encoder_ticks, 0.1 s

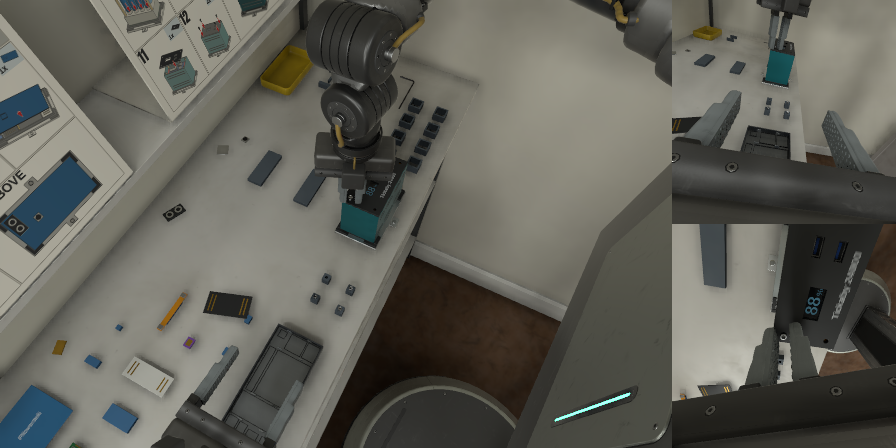R joints 84 26 -98 114 -82 -9 58, 444 -169 964, 0 -1 -100, -86 -50 0, 13. L joints 52 59 -104 113 8 26 -135, 382 135 983, 12 -98 -14, -99 -12 0, 84. Torso joints 841. Base. Camera 239 205 1585, 27 -43 -86, -83 -56 2
3005,2340,929,3343,1110,1940,2703,13,2634,2720,868,3338,2137,2342,512,84,841,0,0,2048

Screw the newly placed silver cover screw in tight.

3010,2340,923,3345,1115,1942,2523,13,2634,2720,868,3338,2137,2342,512,84,841,0,0,2048
